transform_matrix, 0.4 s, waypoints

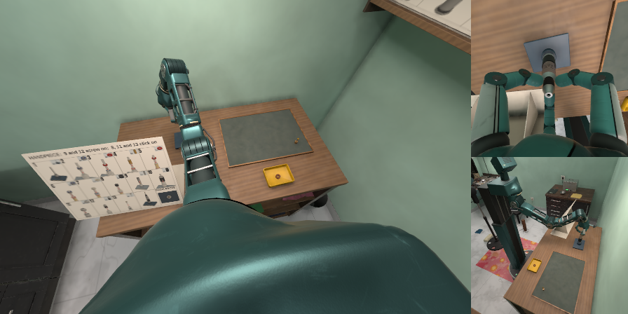R 669 24 981, 0 -1 -100, -75 -66 0, 23, tips 0 -20 136, 17 10 136, -17 10 136. Base. Camera 98 -24 1493, 48 -19 -86, -36 -93 0
matrix: 0.664 -0.748 0.000 0.669 -0.748 -0.664 -0.007 0.024 0.005 0.005 -1.000 0.981; gripper: 0.023; thumb: 0.000 -0.020 0.136; index: 0.017 0.010 0.136; middle: -0.017 0.010 0.136
base: 0.000 0.000 0.000

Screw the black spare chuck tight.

matrix: 0.998 -0.061 -0.003 0.669 -0.061 -0.998 0.000 0.024 -0.003 0.001 -1.000 0.982; gripper: 0.017; thumb: 0.000 -0.015 0.136; index: 0.013 0.008 0.136; middle: -0.014 0.008 0.136
